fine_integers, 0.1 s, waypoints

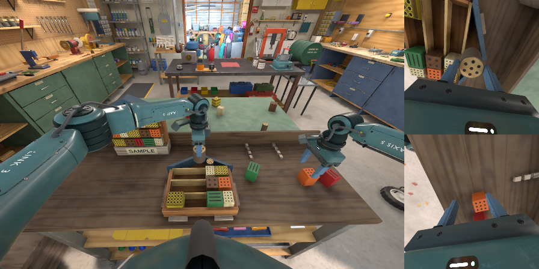R 458 -418 132, 0 3 -100, 100 5 0, 64. L 541 14 152, 0 -1 -100, 100 2 0, 55. Base. Head 0 40. Camera 115 0 586, 77 0 -64, 0 -100 0
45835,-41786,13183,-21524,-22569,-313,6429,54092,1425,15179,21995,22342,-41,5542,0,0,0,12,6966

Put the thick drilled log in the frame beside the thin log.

46515,-44301,12804,-21548,-22557,-375,6429,54087,1415,15215,22137,22224,-60,4557,-10,-16,2,-50,6963
